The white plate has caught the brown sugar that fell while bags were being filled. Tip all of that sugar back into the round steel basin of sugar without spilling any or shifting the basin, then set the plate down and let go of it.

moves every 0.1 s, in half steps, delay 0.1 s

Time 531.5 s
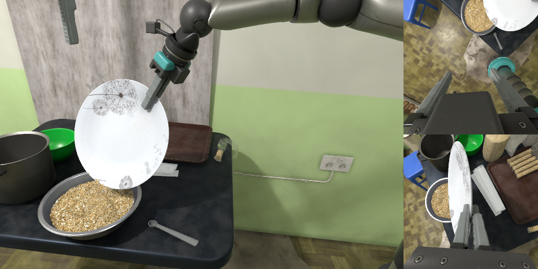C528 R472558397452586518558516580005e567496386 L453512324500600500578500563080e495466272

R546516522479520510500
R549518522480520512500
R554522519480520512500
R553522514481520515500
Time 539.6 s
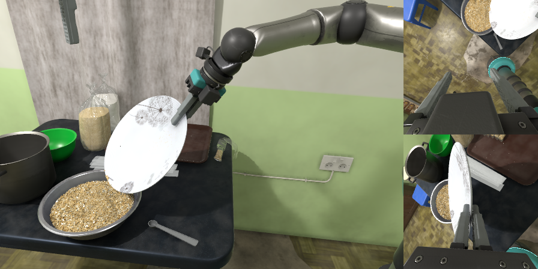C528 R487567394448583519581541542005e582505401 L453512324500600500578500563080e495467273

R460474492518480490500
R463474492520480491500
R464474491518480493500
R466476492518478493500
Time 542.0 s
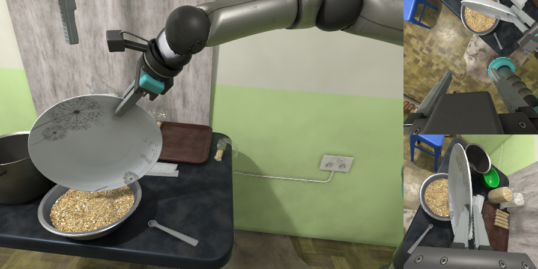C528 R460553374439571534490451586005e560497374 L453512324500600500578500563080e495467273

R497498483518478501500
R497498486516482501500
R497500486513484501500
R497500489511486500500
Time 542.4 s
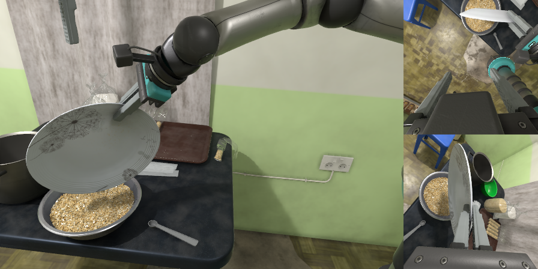C528 R460553371434568532475440576005e561496375 L453512324500600500578500563080e495467273

R497498492510488501500
R498498496509492503500
R500498497506494503500
hold
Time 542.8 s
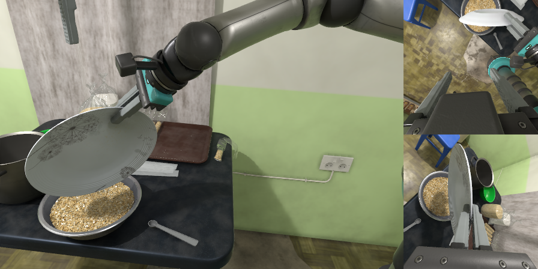C528 R459554369431566531468435569005e561495375 L453512324500600500578500563080e495467273

hold
hold
hold
hold
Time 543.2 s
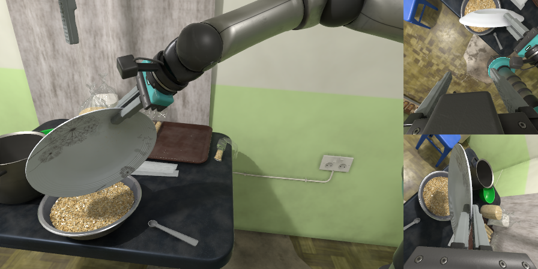C528 R459554369431565530467434568005e561495375 L453512324500600500578500563080e495467273

hold
hold
hold
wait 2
R500496500500502503500
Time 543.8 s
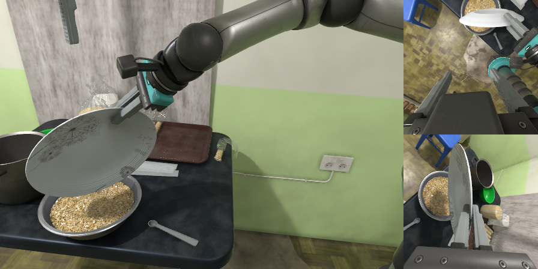C528 R459554369431565530467434568005e561495375 L453512324500600500578500563080e495467273

R500496503497504503500
R499496504494508503500
R502496507492510503500
R503494508489512503500
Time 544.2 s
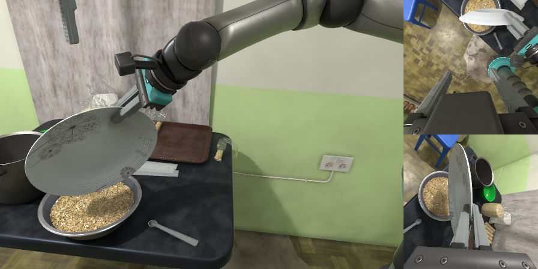C528 R459554370432566531471436571005e560496375 L453512324500600500578500563080e495467273

R505494513489516503500
R503494514486520503500
R502494513483522503500
R502494516483524503500
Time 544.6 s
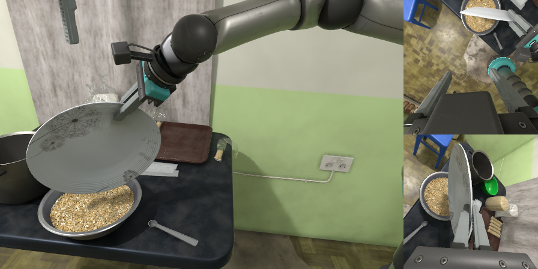C528 R460553372436570532481445581005e560496375 L453512324500600500578500563080e495467273

R502494518482526505500
R500494520480526503500
R499496521479526502500
R499496521479526502500
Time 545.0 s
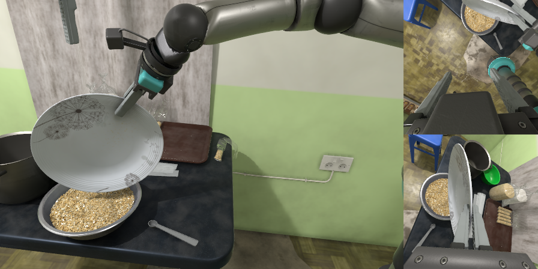C528 R460553376441574534496456590005e559498374 L453512324500600500578500563080e495467273

R502498521480526503500
R505498524480526503500
R508498527480528503500
R509500525480528503500
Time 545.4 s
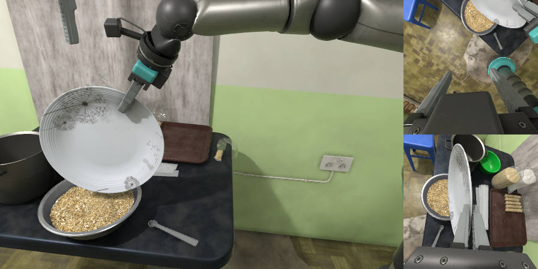C528 R461553382449580532517473595005e558501372 L453512324500600500578500563080e495467273

R510502521480528503500
R513502521482528505500
R515502519483528506500
R519504518482528507500
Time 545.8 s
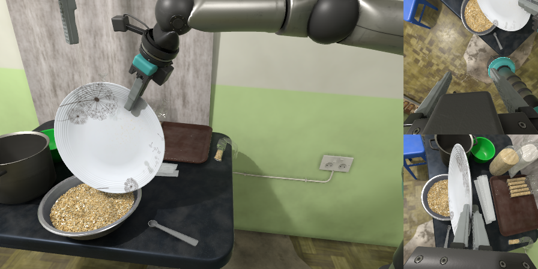C528 R464555386455584530538487592005e558502372 L453512324500600500578500563080e495467273

R522506515482528507500e510494518
R524508512482528507500 Le500500500
R526506511483528509500e518494531
R526506508485528510500 Le498492496
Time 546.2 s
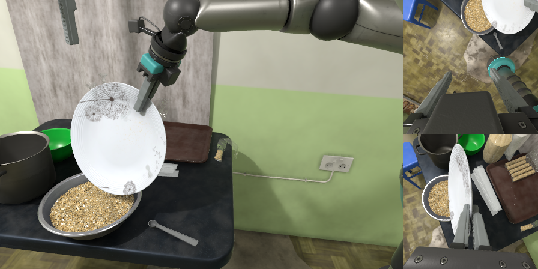C528 R468556390458586528557502582005e561501377 L453512324500600500578500563080e495468273

R530516506482526510500e525506538
R526508508482526513500 Le498492496
R533518506482524513500e531508543
R531510508483522515500 Le499494499
